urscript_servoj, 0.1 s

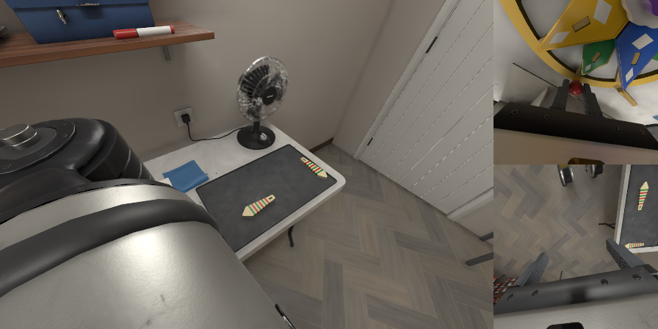R joints 103 32 -68 101 -71 115 -104, 385 -120 1201, 0 0 -100, 0 100 0, 110. L joints 95 146 -141 67 119 -63 -160, -163 539 779, 13 -32 -94, 93 36 0, 25. Torso joints 458. Base. Head 49 46. Camera 93 61 1333, 46 52 -72, 75 -66 0
servoj([1.8052, 0.5615, -1.1874, 1.7706, -1.2465, 2.0153, -1.8195]) # right
rq_move(0) # right
servoj([1.6518, 2.5494, -2.4658, 1.1745, 2.0757, -1.0922, -2.7944]) # left
rq_move(196) # left
set_torso([0.458])
set_base([0.000, 0.000, 0.0000])
set_head([0.8493, 0.8004])

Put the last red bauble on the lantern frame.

servoj([1.6638, 2.5465, -2.4722, 1.1627, 2.0732, -1.0942, -2.7966]) # left
rq_move(255) # left
set_base([0.000, 0.000, 0.0001])
set_head([0.8480, 0.8004])
